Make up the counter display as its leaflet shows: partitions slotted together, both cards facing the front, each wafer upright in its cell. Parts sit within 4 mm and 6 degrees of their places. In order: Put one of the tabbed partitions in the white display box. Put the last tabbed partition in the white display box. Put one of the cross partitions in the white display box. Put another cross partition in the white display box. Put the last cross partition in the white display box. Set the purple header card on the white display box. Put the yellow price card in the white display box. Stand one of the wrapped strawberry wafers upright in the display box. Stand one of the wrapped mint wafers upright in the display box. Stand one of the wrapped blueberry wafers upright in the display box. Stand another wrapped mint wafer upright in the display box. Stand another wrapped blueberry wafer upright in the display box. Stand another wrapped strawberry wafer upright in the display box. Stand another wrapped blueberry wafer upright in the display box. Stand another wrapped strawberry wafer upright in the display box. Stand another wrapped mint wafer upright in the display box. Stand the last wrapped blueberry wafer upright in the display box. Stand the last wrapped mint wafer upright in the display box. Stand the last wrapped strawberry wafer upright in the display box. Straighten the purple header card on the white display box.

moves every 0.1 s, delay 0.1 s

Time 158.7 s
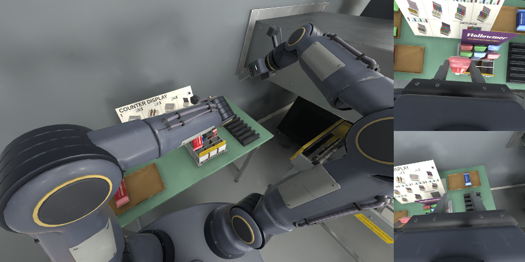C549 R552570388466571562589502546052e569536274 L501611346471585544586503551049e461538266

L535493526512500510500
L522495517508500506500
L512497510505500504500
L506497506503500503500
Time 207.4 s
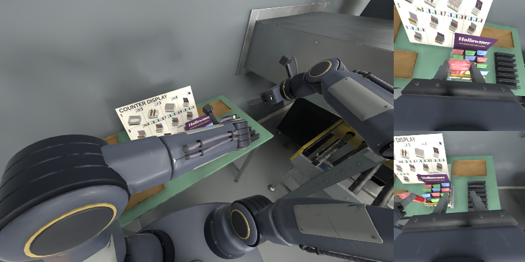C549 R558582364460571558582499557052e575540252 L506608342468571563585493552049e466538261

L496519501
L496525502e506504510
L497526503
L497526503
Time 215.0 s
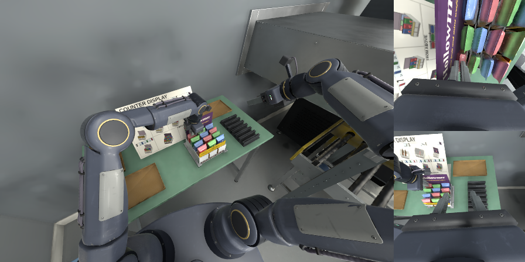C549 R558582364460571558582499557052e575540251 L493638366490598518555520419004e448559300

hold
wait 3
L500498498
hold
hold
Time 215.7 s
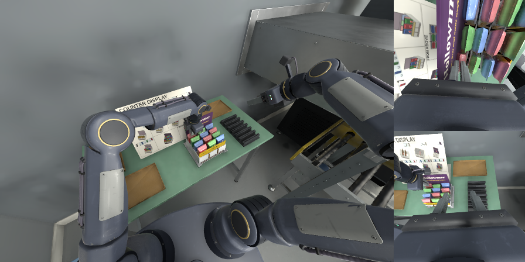C549 R558582364460571558582499557052e575540251 L493638366490598518555520419004e448559300

hold
L499500499500500500505
hold
hold
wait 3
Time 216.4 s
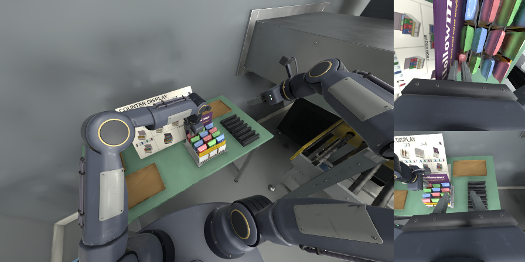C549 R558582364460571558582499557052e575540251 L493639366490598517555520419009e448559300

hold
L499498499
L499496499
L500486499
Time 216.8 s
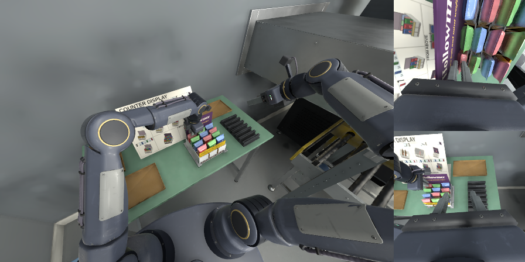C549 R558582364460571558582499557052e575540251 L493638366490598517555520419009e448559300

L500477498501499500500
L502478494503493499500
L505484489504486498500
L509484484507478497500
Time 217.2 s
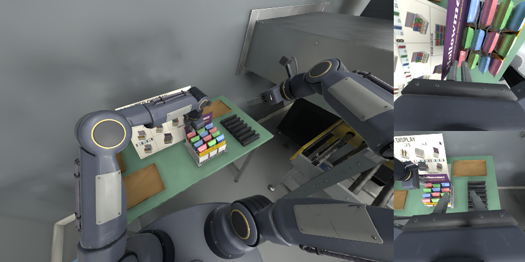C549 R558582364460571558582499557052e575540251 L493631365490598519559521422009e448556297

L511481481509471495500
L513479478511467494500
L513480477511466493500e510484477
L514480476512466492500e509485477
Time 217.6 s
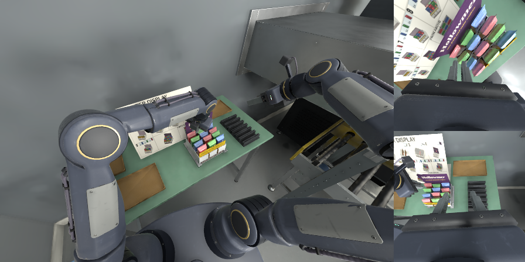C549 R558582364460571558582499557052e575540251 L499622357486595528589524462009e452549288

L513480476512465491500
L515478473512466491500
L517476470512467492540
L518474468511469493540
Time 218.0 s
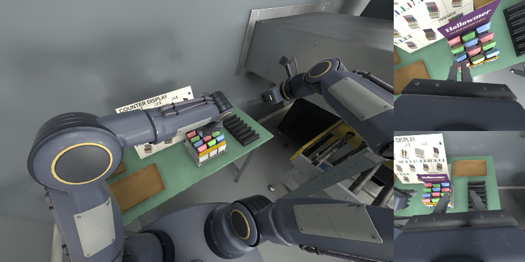C549 R558583364460571558582499557052e575540252 L506613346482591537598514515009e456542277

L516476469509473494540
L511482477507481495540
L507489485505488497540
L502495493502495499540
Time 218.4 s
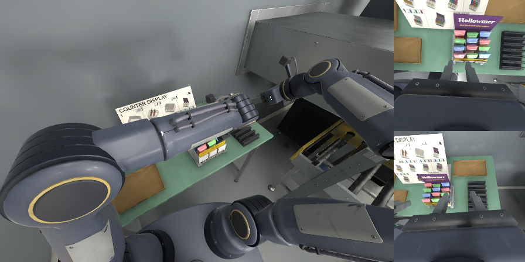C549 R558582364460571558582499557052e575539252 L512604335475588541587501550037e462539267

L500499498500499500536
hold
hold
hold
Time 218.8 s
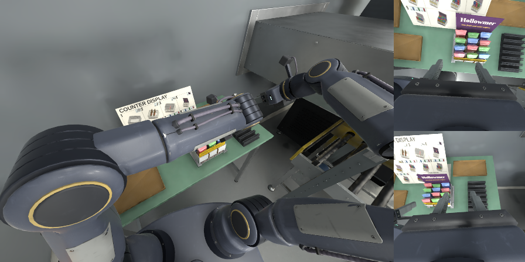C549 R558582364460571558582499557052e575540252 L512604334474588541585501552080e463539266

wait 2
R494508498500495494461 L487501496
R488518497499488489500 L473502492
R480527497497480487500 L459503489
R476534496496474485500 L449504488
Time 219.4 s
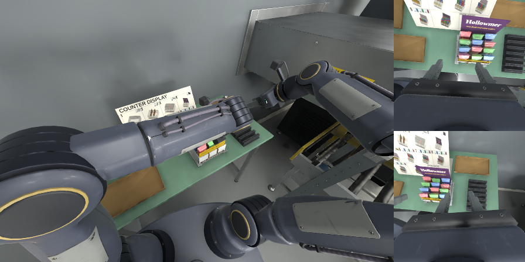C549 R556587364461574554576493564044e575539254 L507604332474588541586501552080e459537264

R475537496496471484500 L444505487
R476538495496469484500 L443506486
R477536495496469484500 L447505486
R480533496498470483500 L454504488
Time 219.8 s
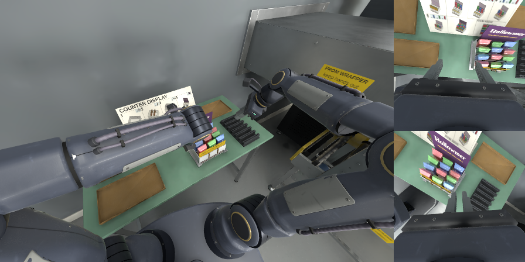C549 R545605362462588529533483593013e572537267 L481607326475588541586500552080e441533254

R482531496498470482500 L465503490
R482531496498470482500 L477502493
R483531497497470482500 L489501496
R484529497497471483500 L497500498
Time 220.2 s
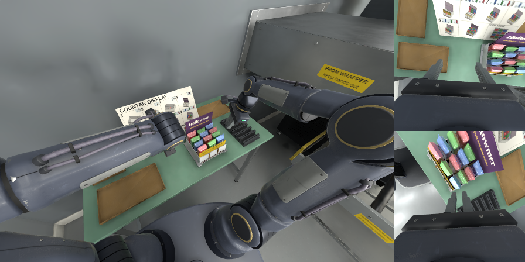C549 R537619361478597511483485597013e566536281 L467609323475588541586500552080e431533246

R487524498496475485500 L499499499
R489519497496479487500
R493512498498487492500
R496508498499492496500
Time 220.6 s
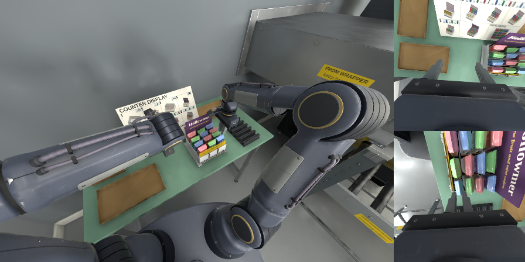C549 R531630360497600501448498585013e559538292 L467609323475588541586501552080e430533245

R499508498499497498500
R499511499
R500512500500500500500
R500511499
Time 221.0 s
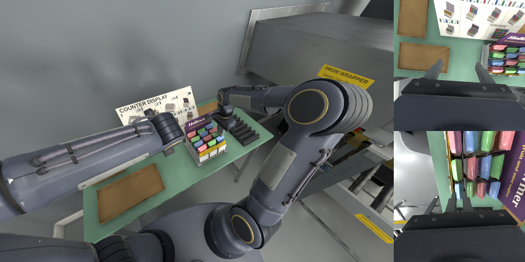C549 R531634360500600499444501583013e556539296 L467609323474588541586501552080e430533245

R500509498
R500508498500500500494
hold
R500501500
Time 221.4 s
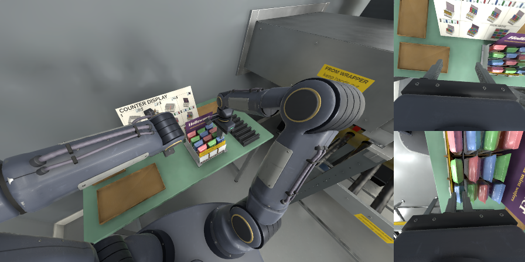C549 R531638360500600499444501583013e555539298 L467609323474588541586501552080e430533245

hold
R500499499
R500499498
R501499497
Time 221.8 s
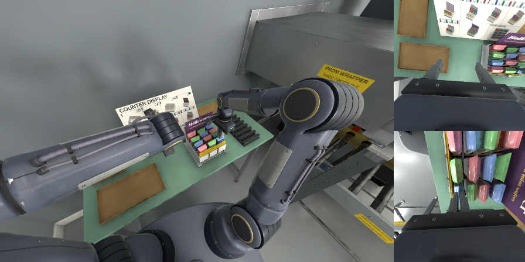C549 R531639360500600499444500583004e555539298 L467609323474588541586501552080e430533245

R501499496
hold
R501499497
R501499497
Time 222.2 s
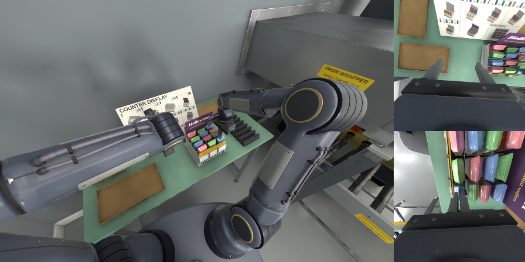C549 R531639360500600499444500583004e556539298 L467609323474588541586501552080e430533245

hold
R500500498
hold
hold
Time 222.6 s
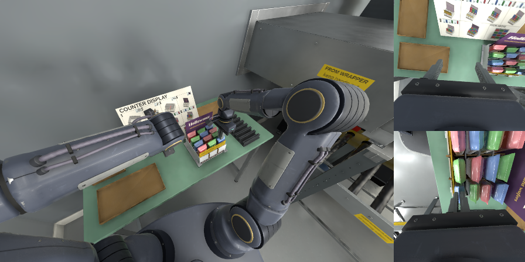C549 R531639359500600499444500583004e556539297 L467609323474588541586501552080e430533245

hold
hold
hold
R500499499
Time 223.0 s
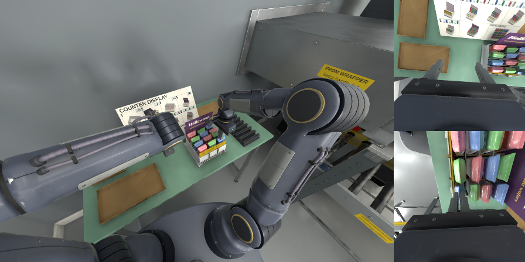C549 R531639359500600499444500583004e556539297 L467609323474588541586501552080e430533245

hold
hold
R500499499500500500509
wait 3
R500495499
R500488499
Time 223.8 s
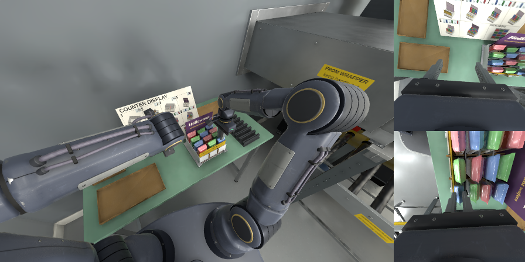C549 R532639359500600499444501583013e556539297 L467609323474588541586501552080e430533245

R500485499
R500486499
R495489499
R487495500
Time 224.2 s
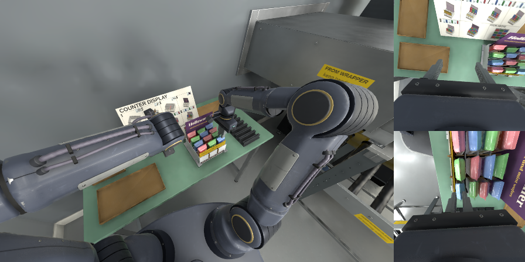C549 R532633359500600499444500583013e557538295 L467609323474588541586501552080e430533245

R481499500
R477499500
R475499501
R475500501
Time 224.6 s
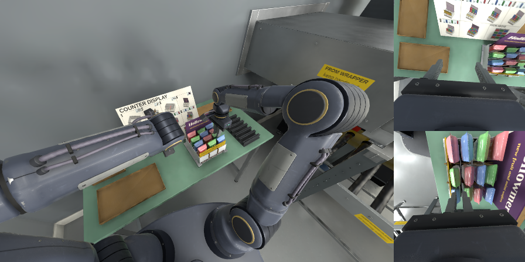C549 R526632359500600499444501583013e555538296 L467609323474588541586501552080e430533245

R479499500
R484499500
R490503499
R496510499
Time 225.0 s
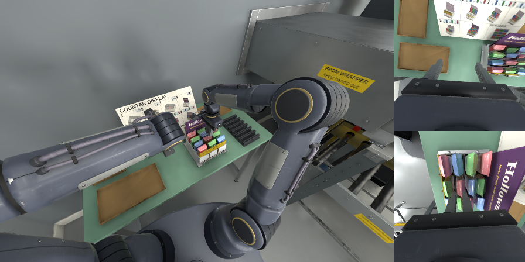C549 R515632360500600499444501583013e551539300 L467609323474588541586501552080e430533245

R499514499
R500514499
R500509499e495501502
hold
